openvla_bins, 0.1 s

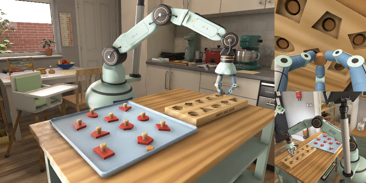R 434 0 986, -1 96 26, 86 -13 50, 20, tips 0 -18 146, 16 9 146, -15 9 145. Base. Camera 1224, 0 -97 -26

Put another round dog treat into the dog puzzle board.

143 128 131 128 125 127 9 128 128 128 128 128 128 128 128 128 128 128 128
